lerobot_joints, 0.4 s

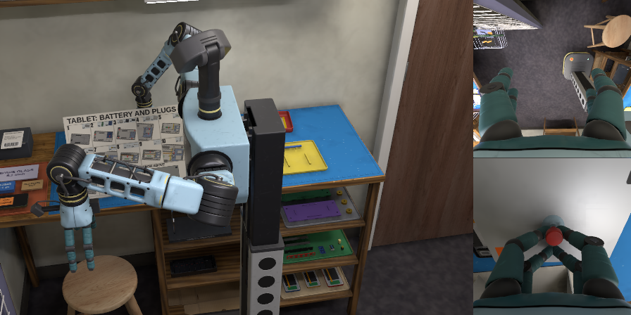R joints 12 111 -66 95 -64 40 -22, 233 -603 902, -3 0 -100, -100 0 3, 5, tips 19 -8 130, 19 13 131, -19 6 130, -19 -4 130. L joints -1 120 20 96 123 -103 106, 388 408 1290, 0 0 -100, 0 -100 0, 112, tips 19 66 131, 19 -66 131, -19 -66 131, -19 66 131. Torso joints 790. Base. Camera 207 1409 2227, -13 -80 -59, -99 16 1
{"right_j1.pos": 11.7, "right_j2.pos": 111.1, "right_j3.pos": -66.3, "right_j4.pos": 95.3, "right_j5.pos": -64.5, "right_j6.pos": 39.9, "right_j7.pos": -21.7, "right_grip.pos": 4, "right_thumb_x.pos": 18.6, "right_thumb_y.pos": -8.4, "right_thumb_z.pos": 130.3, "right_index_x.pos": 18.6, "right_index_y.pos": 12.7, "right_index_z.pos": 131.0, "right_middle_x.pos": -18.6, "right_middle_y.pos": 5.8, "right_middle_z.pos": 130.1, "right_ring_x.pos": -18.6, "right_ring_y.pos": -3.7, "right_ring_z.pos": 130.1, "left_j1.pos": -0.9, "left_j2.pos": 120.5, "left_j3.pos": 20.4, "left_j4.pos": 96.2, "left_j5.pos": 123.4, "left_j6.pos": -103.3, "left_j7.pos": 106.0, "left_grip.pos": 100, "left_thumb_x.pos": 18.6, "left_thumb_y.pos": 66.1, "left_thumb_z.pos": 131.1, "left_index_x.pos": 18.6, "left_index_y.pos": -66.1, "left_index_z.pos": 131.0, "left_middle_x.pos": -18.6, "left_middle_y.pos": -66.1, "left_middle_z.pos": 131.0, "left_ring_x.pos": -18.6, "left_ring_y.pos": 66.1, "left_ring_z.pos": 131.0, "t1.pos": 790.3, "forward.pos": 0.0, "left.pos": 0.0, "turn_left.pos": 0.0}

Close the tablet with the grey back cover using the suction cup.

{"right_j1.pos": 11.0, "right_j2.pos": 109.6, "right_j3.pos": -63.3, "right_j4.pos": 93.9, "right_j5.pos": -66.6, "right_j6.pos": 42.3, "right_j7.pos": -20.1, "right_grip.pos": 0, "right_thumb_x.pos": 18.6, "right_thumb_y.pos": 14.6, "right_thumb_z.pos": 116.4, "right_index_x.pos": 18.6, "right_index_y.pos": -25.3, "right_index_z.pos": 104.0, "right_middle_x.pos": -18.6, "right_middle_y.pos": -26.8, "right_middle_z.pos": 105.3, "right_ring_x.pos": -18.6, "right_ring_y.pos": 28.4, "right_ring_z.pos": 104.8, "left_j1.pos": -0.8, "left_j2.pos": 120.4, "left_j3.pos": 20.4, "left_j4.pos": 96.2, "left_j5.pos": 123.4, "left_j6.pos": -103.4, "left_j7.pos": 106.0, "left_grip.pos": 100, "left_thumb_x.pos": 18.6, "left_thumb_y.pos": 66.1, "left_thumb_z.pos": 131.1, "left_index_x.pos": 18.6, "left_index_y.pos": -66.1, "left_index_z.pos": 131.0, "left_middle_x.pos": -18.6, "left_middle_y.pos": -66.1, "left_middle_z.pos": 131.0, "left_ring_x.pos": -18.6, "left_ring_y.pos": 66.1, "left_ring_z.pos": 131.0, "t1.pos": 790.3, "forward.pos": 0.1, "left.pos": -0.2, "turn_left.pos": 0.0}
